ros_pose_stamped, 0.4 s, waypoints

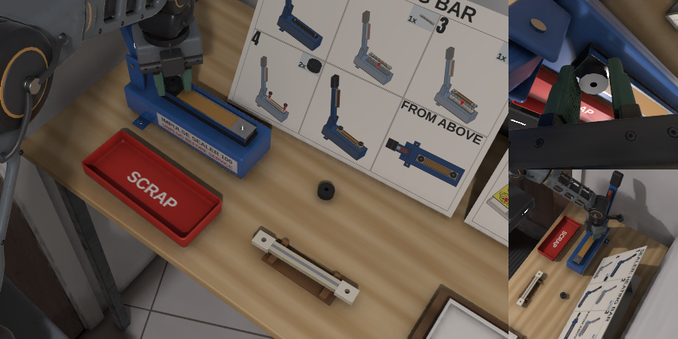R 551 162 93, 1 0 -100, 82 -57 1, 31. Camera 107 -375 815, 45 37 -81, 65 -76 2
pose: {position: {x: 0.5511, y: 0.1617, z: 0.0931}, orientation: {x: 0.887, y: 0.462, z: 0.002, w: 0.002}}
gripper: {position: 0.0306}

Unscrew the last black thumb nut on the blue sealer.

pose: {position: {x: 0.5515, y: 0.1615, z: 0.0932}, orientation: {x: 0.818, y: 0.575, z: 0.001, w: 0.000}}
gripper: {position: 0.0186}
